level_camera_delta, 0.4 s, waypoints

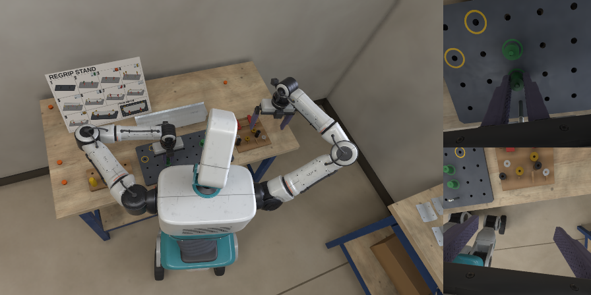R 357 1034 699, 0 100 0, 100 0 8, 128. L -68 1304 633, -2 100 0, 93 2 37, 20. Base. Camera 1328, 13 87 48, 99 -15 0

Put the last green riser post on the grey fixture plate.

R501500501 L503502497501500498480 B500500500
